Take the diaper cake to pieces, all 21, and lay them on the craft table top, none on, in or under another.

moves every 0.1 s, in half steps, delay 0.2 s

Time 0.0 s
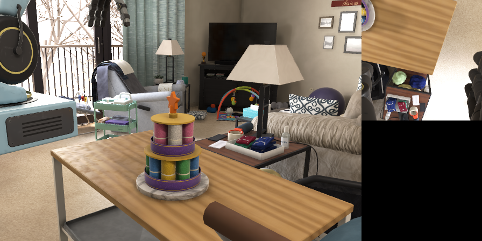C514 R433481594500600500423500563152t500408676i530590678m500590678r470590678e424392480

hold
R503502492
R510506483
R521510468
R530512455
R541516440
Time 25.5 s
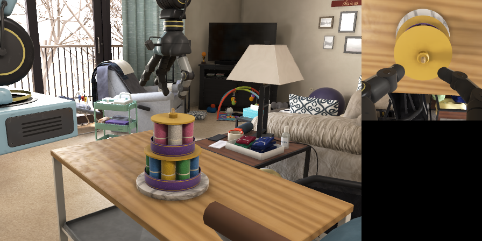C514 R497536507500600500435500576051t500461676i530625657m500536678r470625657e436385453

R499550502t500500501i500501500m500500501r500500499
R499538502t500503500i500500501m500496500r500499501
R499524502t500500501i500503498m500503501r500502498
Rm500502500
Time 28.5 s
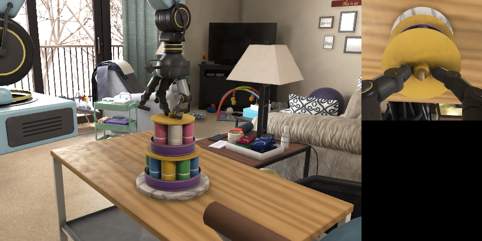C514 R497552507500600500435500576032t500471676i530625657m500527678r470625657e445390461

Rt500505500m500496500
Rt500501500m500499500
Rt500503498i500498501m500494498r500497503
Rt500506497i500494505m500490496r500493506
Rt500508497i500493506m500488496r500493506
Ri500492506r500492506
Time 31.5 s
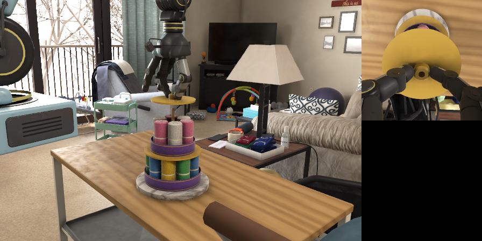C514 R497537507500600500435500576024t500475675i530607670m500522678r470607670e436385453

hold
R510500503
R523500506
R537500510
R548500512
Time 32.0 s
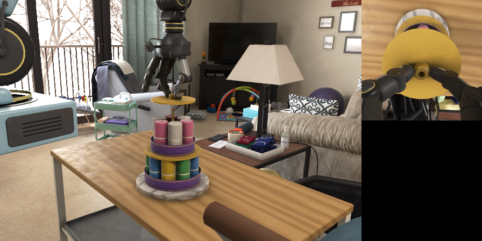C514 R497537507500600500435500576024t500475675i530607670m500522678r470607670e437385453

R560500516
R570500519
R581502521
R591500524
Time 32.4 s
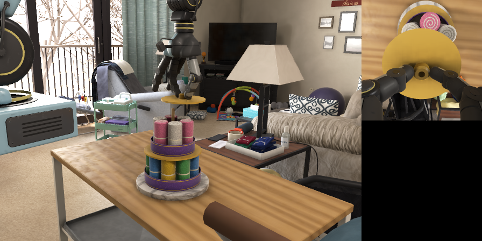C514 R506537510500600500435500576024t500475675i530607670m500522678r470607670e442388457

R596500525
R593500525
R591500524
R591500524m500494498
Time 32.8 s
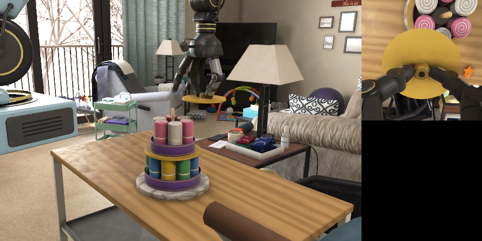C514 R524537515499600499435500576024t500475675i530607670m500522678r470607670e453393462

R591504524m500495498
R585510522m500494498
R575520520i500499501m500495499r500499500
R564530517m500494498
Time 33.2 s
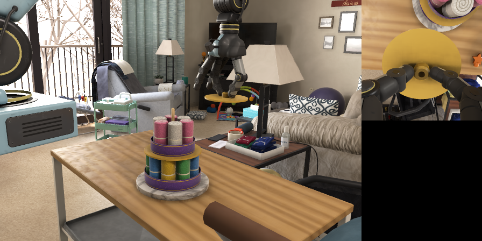C514 R542537519499600499435500576024t500475675i530607670m500522678r470607670e464401467

R551544512t500504499i500497502m500493498r500497501e543542526
R537554510i500495503m500494498r500496502e537540524
R524568508m500493498e534540525
R514580505t500505499i500495502m500491497r500496503e534540522
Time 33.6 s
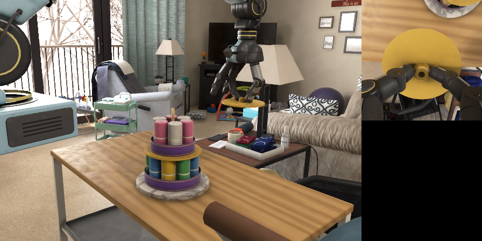C514 R556543523499600499435500576023t500475675i530606671m500522678r470605671e475410472

R506590502t500506499i500495502m500490497r500495503e534540522
R503594500t500507498i500495502m500489496r500494503e535542520
R501594498i500496502e535546520
R501598498t500508497r500497501e535550520
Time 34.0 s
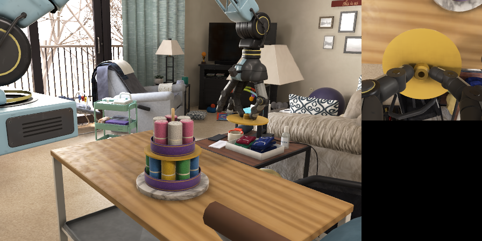C514 R559558524499600499435500576023t500475676i530599674m500522677r470601674e482418476

R500596500r500498501e534552522
R499594502e534552522
R499590502e532552521
R497588500e529552518
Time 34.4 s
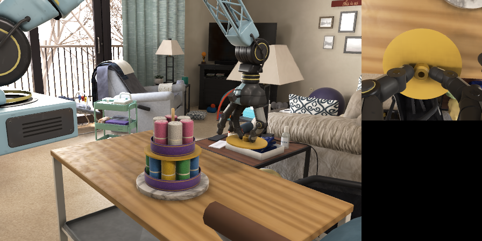C514 R560578524499600499436500576022t500476676i530596676m500521677r470596676e489428481

R498578499e525548516
R497566500e522542514
R499552502e516534512
R499544502e515530511
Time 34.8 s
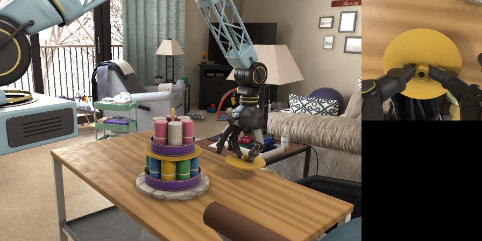C514 R559595524499600499435500576022t500476676i530595676m500521677r470595676e495439485

R500532500t500505499i500499501m500492498r500499500e510522507
R500520500t500503499i500502499m500496499r500502499e508514503
R498510499i500506497r500507497e504508501
R500502500i500508496r500509496e500502500
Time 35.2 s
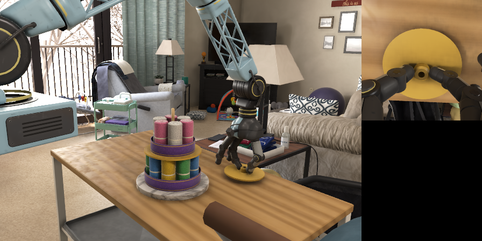C514 R559605524500600499435500576022t500476676i530595676m500522677r470595676e498445487

Ri500508496r500508496
hold
Ri500504498r500504498
hold
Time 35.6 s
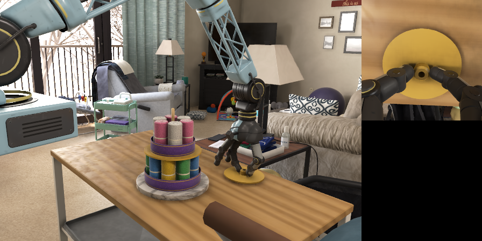C514 R559606524500600500435500576023t500475676i530603672m500522678r470603673e498446487

R500502500
R500504500
R500506500i500501499r500501499
R501506498
R501506498
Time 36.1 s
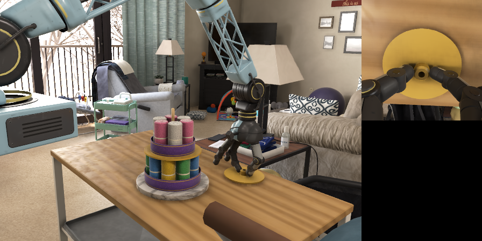C514 R559606524500600500435500576023t500475676i530606670m500522678r470607671e498446487

R500506500
R500506500
R500500500t500504499i500499501m500493498r500499501
Ri500498502r500497501
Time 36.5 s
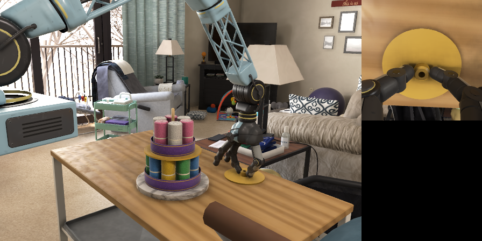C514 R559607524500600500435500576023t500476676i530607670m500522678r470608670e499447487

Ri500497502r500496502
hold
hold
hold
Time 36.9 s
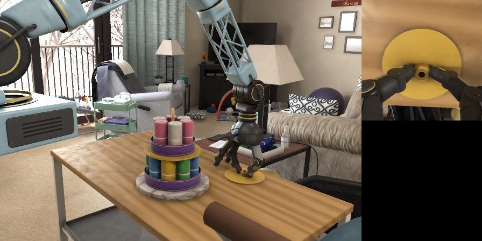C514 R559607524500600500435500576023t500476676i530605672m500522678r470604671e499447487

Rt500502500m500497499
Rt500499500m500499500
Rm500501500
Rt500499500
Rt500499500m500501500
Rt500498500m500501500
Rt500494500i500502499m500505500r500502499
Rt500490500i500511493m500507500r500511493
Rt500490500i500515490r500514491
Rt500492500i500515489m500504500r500514490
Rt500497500i500510492r500511492
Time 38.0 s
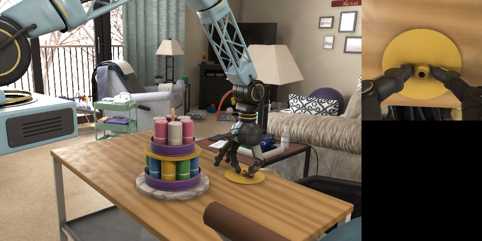C514 R559607524500600500435500576031t500472676i530605671m500526678r470605671e499447487

Rt500501500i500506495m500502500r500507494
Rt500501500i500504496m500501500r500505496
Rt500504499i500500499m500495499r500499500
Rt500506499i500494505m500490498r500493505
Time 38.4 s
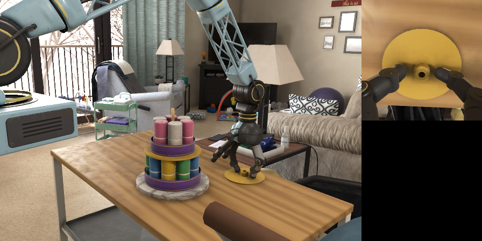C514 R559607524500600500435500576044t500464676i530622659m500531678r470623659e499447487

Rt500507498i500492506m500488497r500493506
Rt500500501i500503498m500505501r500504497
R500496500
R498486499502502501500t500493501m500513502
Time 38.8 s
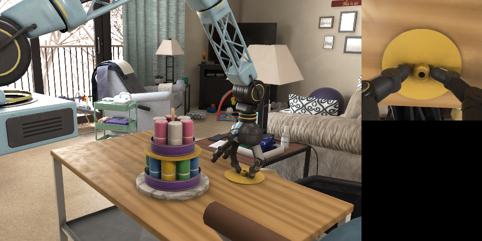C514 R559607524500600500435500576031t500469675i530619662m500523676r470618662e499447487

R498472499t500491501m500511501
R498452499500504500500t500493500
R498436499500506500500t500495500m500504500
R497418498500508500500
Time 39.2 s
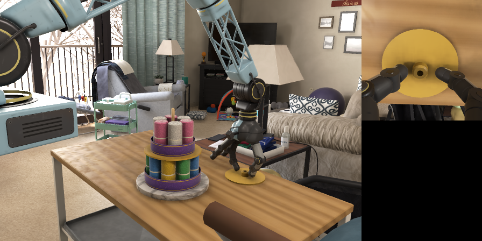C514 R559605524500600500436499577047t500464676i530625657m500534678r470624657e498445486

R498404496500508500500
R498392499500508500500
R496390499499508502500
R496388499499510502500e451438486
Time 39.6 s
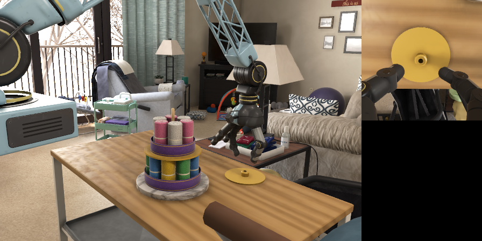C514 R559590524500600501440500580055t500459676i530625657m500538678r470624657e493434483

R494390498498510499500e448440487
R486392499498512499500e447440484
R475398494499514502500e446442479
R460408493499518502500
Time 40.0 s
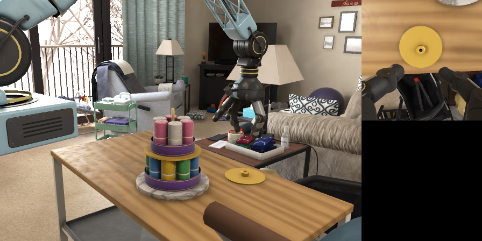C514 R558567523501600501445500584056t500459676i530625657m500538678r470624657e483421479

R447416494499522502500
R434424496499526502500
R422432495499528502500
R411440493499530502500
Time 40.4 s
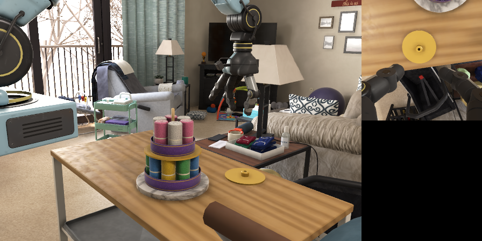C514 R551548522501600500455500589056t500459676i530625657m500538678r470624657e471409475

R405446491500532500500
R405454485499534502500
R405464485499534502500
R402476486499534502500
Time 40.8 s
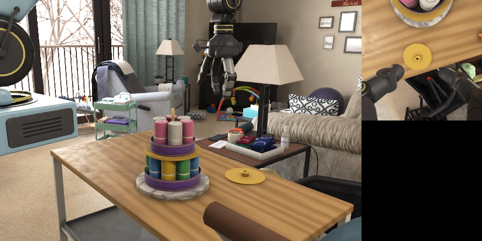C514 R534536521501600500475500597056t500459676i530625657m500538678r470624657e455398470

R397486485499534502500
R392496481499534502500
R392504481499534502500
R390508482500534503500
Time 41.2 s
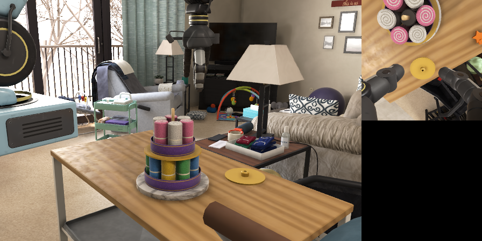C514 R514530518501600500499500600056t500459676i530625657m500538678r470625657e440390463

R392508481500534503500
R408516483499530502500
R431526487499522502500
R461540492499512502500
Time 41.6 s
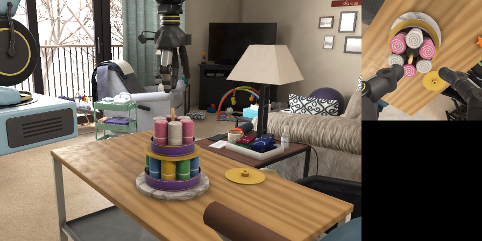C514 R492532514501600501523499597056t500459676i530625657m500538678r470625657e429385456

R485546497
R498540499
R502528501
R500512500
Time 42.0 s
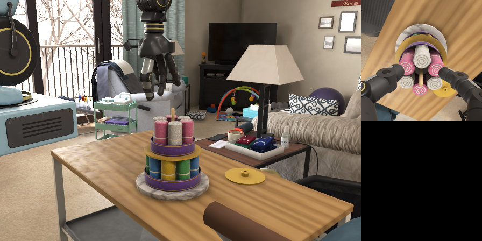C514 R483538512501600500533500594056t500459676i530625657m500538678r470625657e427384457

R500504500
hold
hold
R502510501t500501500m500499500
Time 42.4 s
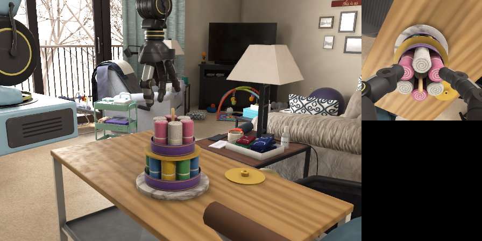C514 R483542512500600500533500594056t500459676i530625657m500538678r470625657e428385459

R500522503
R500534503500502500500
R502538501
R500540500
R500540500
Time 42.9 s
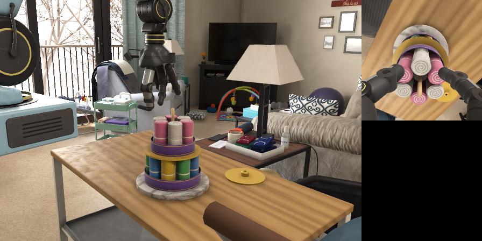C514 R483546513500600500533500594055t500460676i530625657m500538678r470625657e430387462

R500538500
R503534500500502500500
R503530500
R501526498
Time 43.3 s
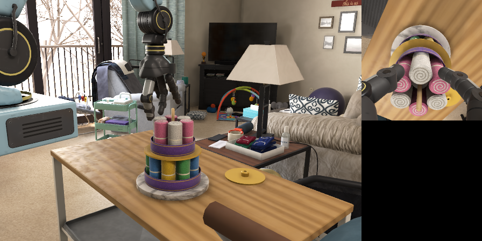C514 R483554513500600500534500594054t500460676i530625657m500537678r470625657e435390468

R498518499
R498510499
Re498500506
hold
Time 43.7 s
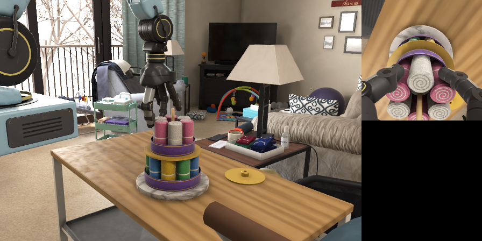C514 R483559513500600499535500594054t500460676i530625657m500537678r470625657e438392472

hold
hold
Rt500502500m500498500
Rt500505500m500495500
Rt500505500
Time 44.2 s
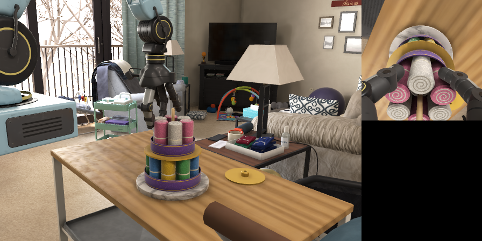C514 R483560513500600500535500594054t500460676i530625657m500537678r470625657e437392473

Rt500505500m500495500
Rt500505500m500495500
Rt500505500m500495500
Rt500505500m500495500
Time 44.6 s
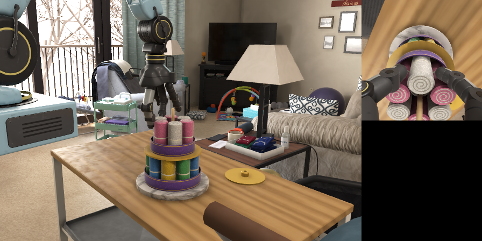C514 R483560513500600500535500594044t500465676i530625657m500532678r470625657e437392473

Rt500505500m500495500
Rt500505500m500495500
Rt500502499m500497499
Rt500504499i500497503m500493498r500497503
Rt500507497i500493506m500489496r500493506
Rt500507498i500493506r500493506
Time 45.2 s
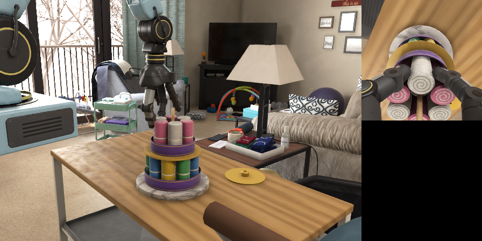C514 R483560513500600500535500594034t500470676i530625657m500527678r470625657e437392473

Rt500508498i500492506m500488497r500492506
Ri500492506r500492506
Rt500508498i500492506m500488497r500492506
Ri500492505r500492505
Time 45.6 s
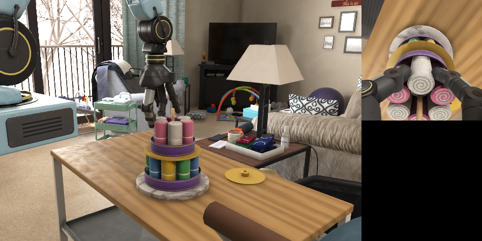C514 R483560513500600500535500594032t500471676i530617663m500526678r470617663e437392473

Ri500492505r500492505
R501498498t500509498i500493504m500487496r500493504
R501494498i500492504r500493504
R503488500m500486496r500494503
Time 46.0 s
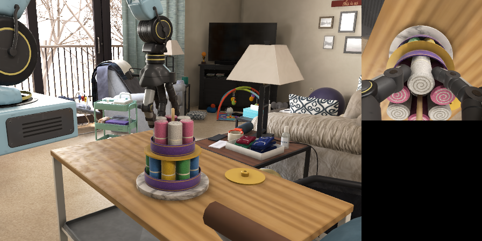C514 R483560513500600500535500594032t500471676i530607670m500526678r470607670e437392473

R502480501i500494503r500495502
R502472501t500509497i500494503r500496502
R500466500m500485495r500496502
R500462500r500496502
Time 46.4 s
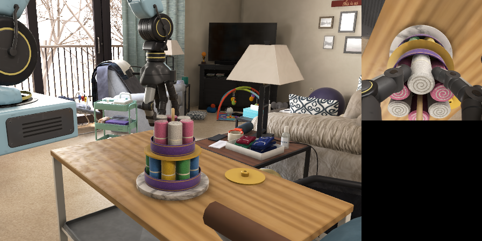C514 R484558513500600500535500594031t500471676i530599674m500526678r470599674e436391471

R500462500
R500464500
R500472500
R500480500
